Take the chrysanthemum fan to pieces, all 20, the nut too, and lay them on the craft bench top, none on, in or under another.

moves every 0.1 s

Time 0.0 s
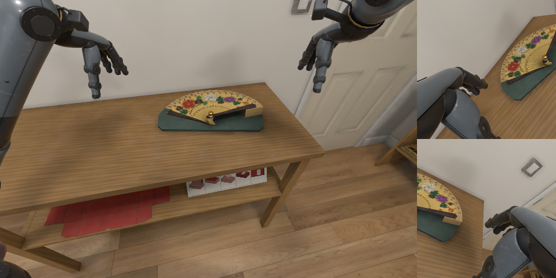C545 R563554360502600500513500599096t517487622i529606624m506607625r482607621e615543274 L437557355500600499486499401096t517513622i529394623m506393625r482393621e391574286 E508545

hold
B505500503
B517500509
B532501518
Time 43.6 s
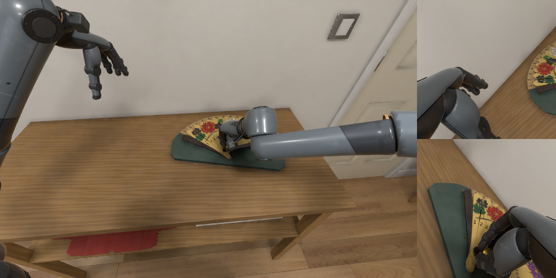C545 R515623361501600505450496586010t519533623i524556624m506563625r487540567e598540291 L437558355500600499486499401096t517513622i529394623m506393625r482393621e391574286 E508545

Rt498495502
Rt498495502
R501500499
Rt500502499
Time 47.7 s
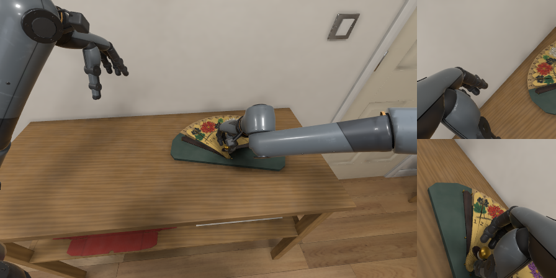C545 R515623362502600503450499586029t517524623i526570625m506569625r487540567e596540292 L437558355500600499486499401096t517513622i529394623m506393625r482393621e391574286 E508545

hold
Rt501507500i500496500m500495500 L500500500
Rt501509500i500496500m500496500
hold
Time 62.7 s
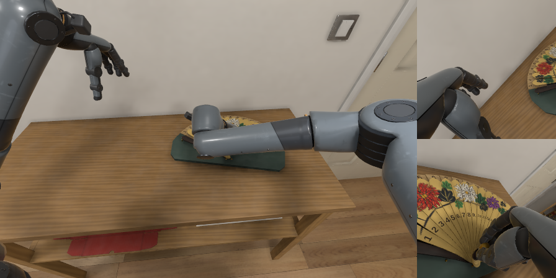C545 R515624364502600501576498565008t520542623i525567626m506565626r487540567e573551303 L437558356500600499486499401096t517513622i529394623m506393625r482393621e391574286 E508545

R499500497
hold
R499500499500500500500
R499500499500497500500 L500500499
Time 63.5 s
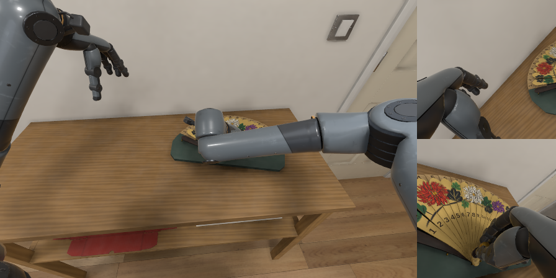C545 R514624362502600501564497576007t523544623i525569626m506566626r487540567e576550302 L437558355500600499486499401096t517513622i529394623m506393625r482393621e391574286 E508545

R501500499500486500500e511493496
R501500499499486500500
R501500499499486500500
R500500500500487500500
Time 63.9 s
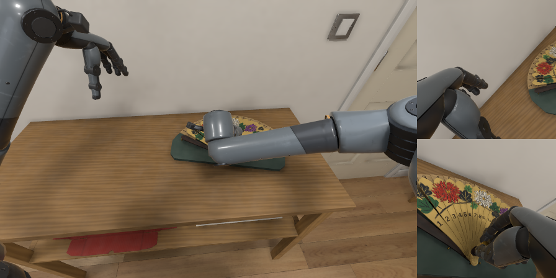C545 R514623362503600501547498588005t525545623i526569626m506564626r487540567e581547300 L437558355500600499486499401096t517513622i529394623m506393625r482393621e391574286 E508545

R500500499500487500500
R500499499500486500500t494501497
R499500500500486500500t494500496
R500500500500486500500t493500495m500492497e510495495
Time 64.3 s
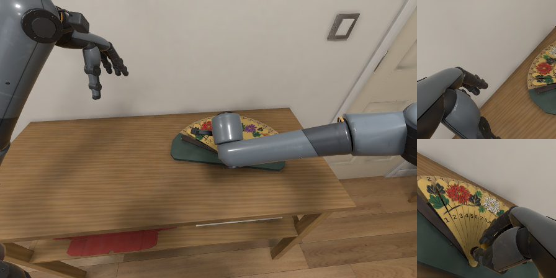C545 R514623362503600502529497596007t525537623i525564625m506558623r487540567e586546298 L437558355500600499486499401096t517513622i529394623m506393625r482393621e391574286 E508545

R500499499499486500500t495510493i499489497m500497499
R501499499499486500500t496516492i499492498m500499500
R501499499500486500500t498517493m500499500
R501499499500486500500
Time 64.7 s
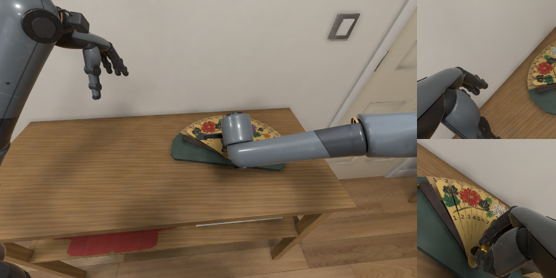C545 R515623361503600503508497600008t522537621i525563625m506561625r487540567e590544296 L437558355500600499486499401096t517513622i529394623m506393625r482393621e391574286 E508545

R501499498499486500500 L501500500
R502499499499486500500e509494494
R501500499500487500500
R501500499500490500500 L500499499
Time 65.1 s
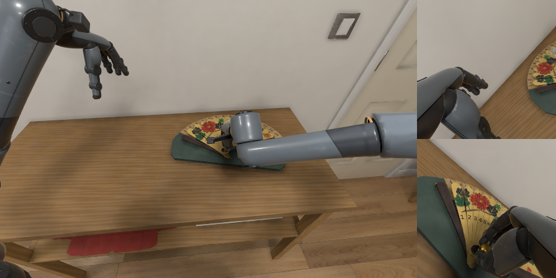C545 R515623361503600503487497599008t522538621i525563625m506561625r487540567e594542294 L437557355500600499486499401096t517513622i529394623m506393625r482393621e391574286 E508545

R501499499499492501500
hold
R500499499500499500500
hold
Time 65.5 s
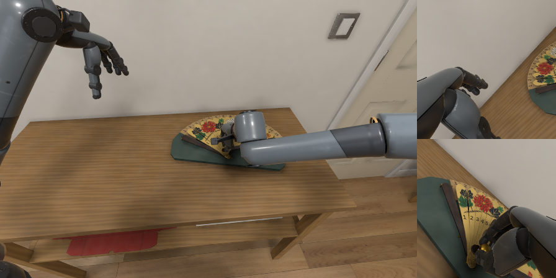C545 R515623361503600503482497598008t522538621i525564625m506561625r487540567e595542293 L437557355500600499486499401096t517513622i529394623m506393625r482393621e391574286 E508545

hold
hold
hold
R499500499t500514494 L499500499
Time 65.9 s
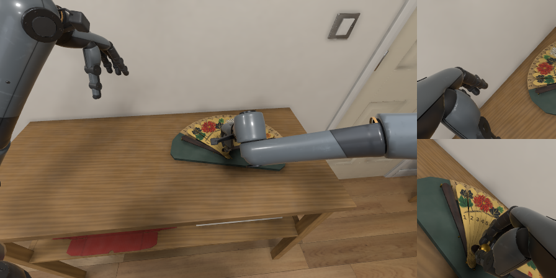C545 R515623361503600503482497598008t522538621i525564625m506561625r487540567e595542293 L437557355500600499486499401096t517513622i529394623m506393625r482393621e391574286 E508545

Rt500507497i500496499m500498499
R499499500t500499500i500501500m500501500
R499499502
R499499504t500499500i500501500m500502500
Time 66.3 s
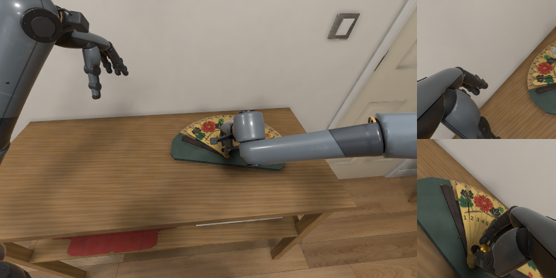C545 R515623361503600503482498598012t523536621i525565625m506562625r487540567e595542293 L437557355500600499486499401096t517513622i529394623m506393625r482393621e391574286 E508545

R500499504500504500500t500498500i500502500m500502500
R501499502500509500500t500497500i500503500m500504500
R501500500500514501500t497491501i501505499m500508499
R500500500500517501500t495489502m500506500
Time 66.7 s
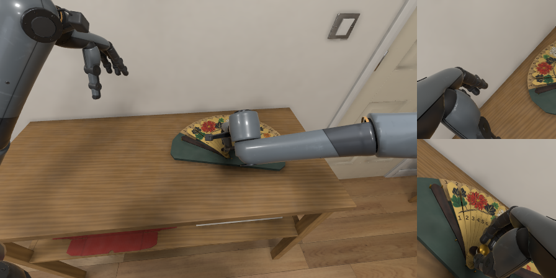C545 R515623362502600502498498600023t521529622i526569625m506569624r487540567e593543294 L437557355500600499486499401096t517513622i529394623m506393625r482393621e391574286 E508545

R500500500500518500500t496492502i500502500
R500501500500518500500t497497501e487501507
R500501500500515500500
R500500500500511500500t499500500
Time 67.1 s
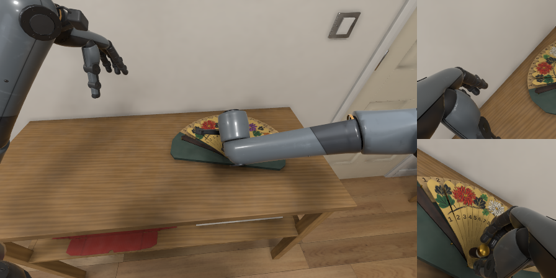C545 R515622363502600502522498598030t517524623i526571625m506570625r487540567e588544297 L437557355500600499486499401096t517513622i529394623m506393625r482393621e391573286 E508545

R500499500500506500500
hold
L501500500
L501500500
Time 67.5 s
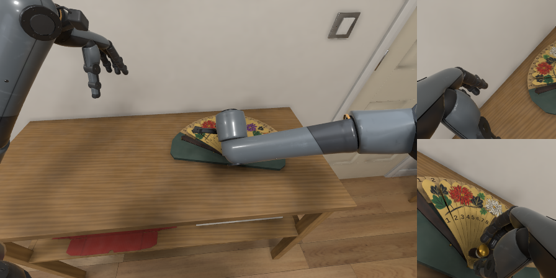C545 R515622363502600502525498597030t517524623i526571625m506570625r487540567e587544298 L437557355500600499486499401096t517513622i529394623m506393625r482393621e391573287 E508545

hold
hold
R498500501
R497501502
hold
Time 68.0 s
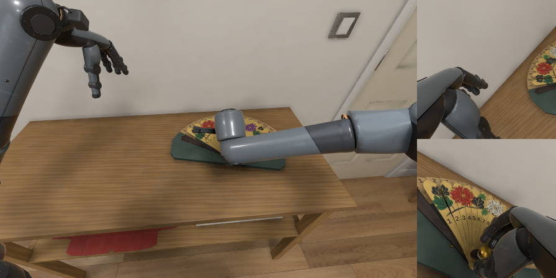C545 R514622363502600502525498597030t517524623i526571625m506570625r487540567e586544298 L437557355500600499486499401096t517513622i529394623m506393625r482393621e391573287 E508545

R500500501
hold
hold
Rt500502500i500496499m500496499
Rt500504500i499493499m500494499
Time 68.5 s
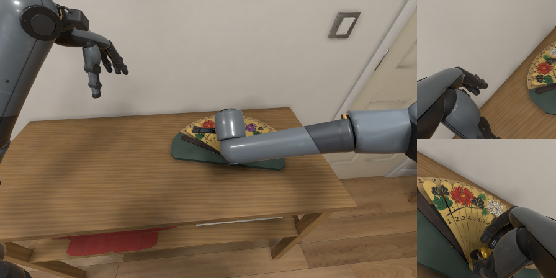C545 R514622363502600502525498597029t517524623i526570625m506570625r487540567e586544298 L437557355500600499486499401096t517513622i529394623m506393625r482393621e391573287 E508545

Rt500504500m500495500
Rt500504500i500496500m500496500
Rt500503500i500497500m500496500
Rt500503500i500497500m500495500
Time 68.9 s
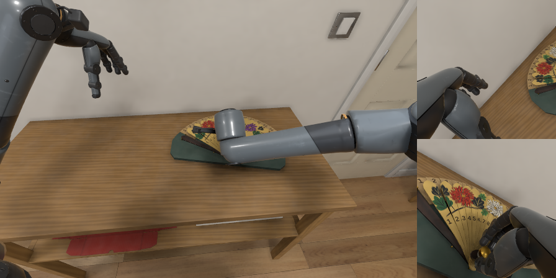C545 R514622363502600502525498597018t517529623i525563624m506563624r487540567e586544298 L437557355500600499486499401096t517513622i529394623m506393625r482393621e391573287 E508545

Rt500504500i500496500m500495500
Rt500504500i500496500m500495500
Rt500506498i500498499m500497498
Rt502523491i499491496m500490494r500500498
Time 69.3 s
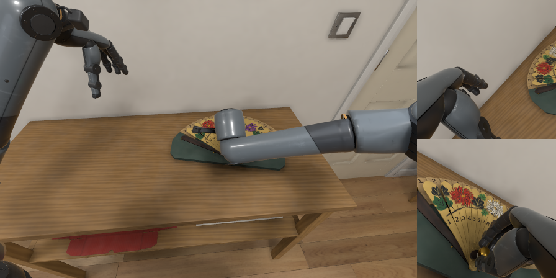C545 R514622363502600502525498597013t517531623i525560624m506560624r487540567e586544298 L437557355500600499486499401096t517513622i529394623m506393625r482393621e391573287 E508545

Rt505537482i499483493m500483491r500500497
Rt506540479i498481491m500480489
Rt505538480i498481492m500479489r500500497
Rr500500497
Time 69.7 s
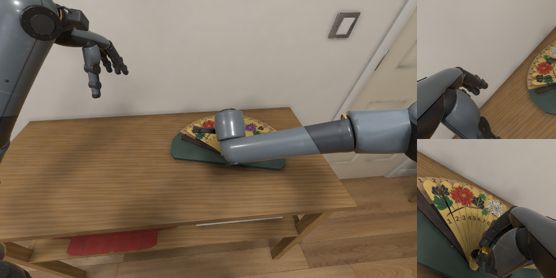C545 R514623363502600502525498597009t517534622i525559623m506560624r487540563e586545298 L437557355500600499486499401096t517513622i529394623m506393625r482393621e391573287 E508545

Rt505536481r500500497
Rt504530486i499485494m500482491r500500497
Rt503526489i499488495m500484492
Rr500501497
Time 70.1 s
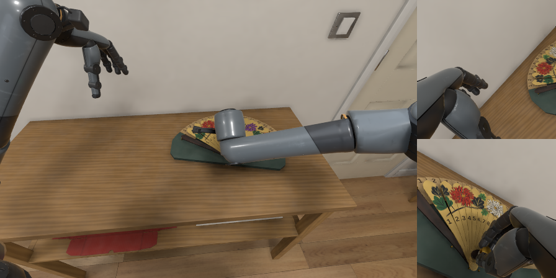C545 R514622363502600502525498597009t518534622i525558623m506560624r487541559e586545298 L437557355500600499486499401096t517513622i529394623m506393625r482393621e391573286 E508545

Rt502526489
hold
Rr500501499
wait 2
R500500499500498500500
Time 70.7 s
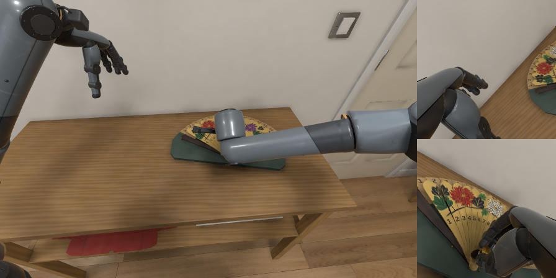C545 R514622363502600502525498597009t518534623i525558623m506560624r487542557e586544298 L437557355500600499486499401096t517513622i529394623m506393625r482393621e391573286 E508545

R500500499500495500500
R500500499500491500500
R500500499500489500500
R500500499500488500500
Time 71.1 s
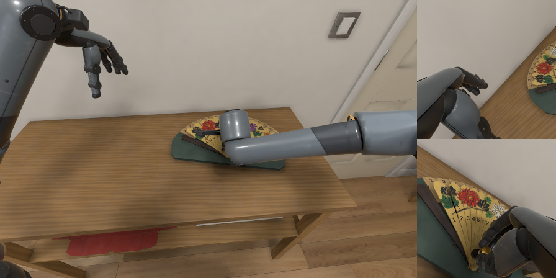C545 R514623363502600502511498599009t518534623i525558623m506560624r487542557e589544297 L437557355500600499486499401096t517513622i529394623m506393625r482393621e391573287 E508545

R500500500500487500500
R500500500500488500500e506495496
R501499499500488500500
R501499499500488500500
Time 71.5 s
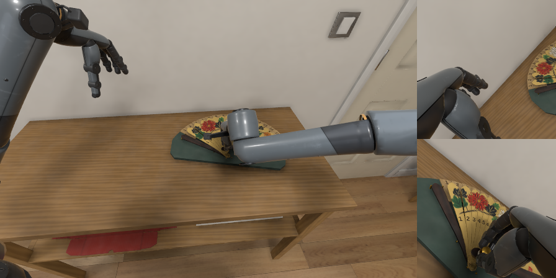C545 R514622363503600503492498600009t518534623i525558623m506560624r487542557e592542295 L437556355500600499486499401096t517513622i529394623m506393625r482393621e391573287 E508545

R500500500500488500500
R500500500500488500500
R501500499500488500500
R501499499500490500500
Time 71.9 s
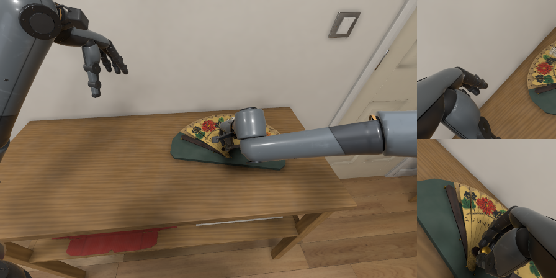C545 R514622362503600503475498597009t518534623i525558623m506560624r487542557e594542293 L437556355500600499486499401096t517513622i529394623m506393625r482393621e391573287 E508545

R500499500500493500500
hold
R500500500500499500500
hold
hold
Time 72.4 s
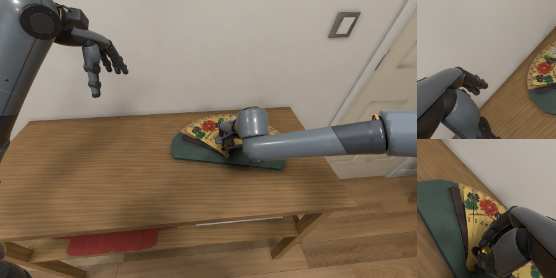C545 R514622362503600503470498595009t518534622i525558623m506560624r487542557e595541293 L437556355500600499486499401096t517513622i529394623m506393625r482393621e391573287 E508545

R500500500500495500500t501526489i499489496r500501499
R501500499500490500500
R501499499500484499500e502490498
R501500500500480499500
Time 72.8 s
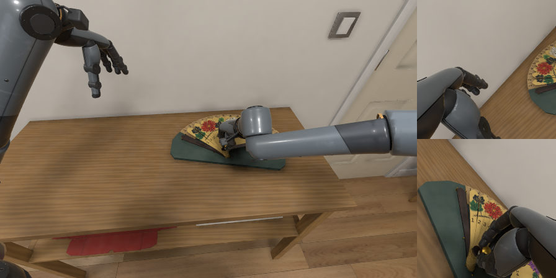C545 R514623362503600503457498590009t517534622i525558624m506560624r486543556e596540292 L437557355500600499486499401096t517513622i529394623m506393625r482393621e391573286 E508545

R500500500499478500500
R500500499499477500500t502530486i499487494m500482490
R501500499500477499500t503534484i499485494m500480489
R501500500500478499500t504537481i499484493m500478488e483476504
